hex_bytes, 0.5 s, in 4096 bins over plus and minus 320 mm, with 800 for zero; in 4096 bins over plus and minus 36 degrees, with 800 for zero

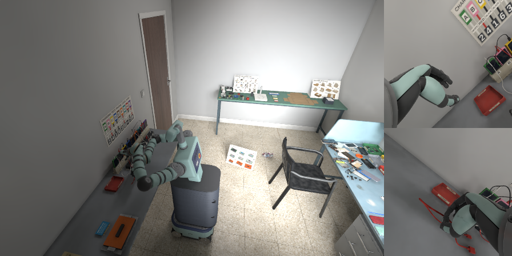R -509 1262 1135, -8 97 -24, -99 -5 11, 0, tips 15 32 91, 16 43 92, 6 37 57. L -545 1006 1093, -33 94 7, 92 34 -21, 29, tips 12 -19 104, 18 -60 106, 3 -60 105. Base. Camera 2147, -1 55 83, 100 1 0

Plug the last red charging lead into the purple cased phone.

7078D15EE6EB9C6879FF38058067FC8008008008008017F1800800800800800800A4B800800800800800800800800800800800800
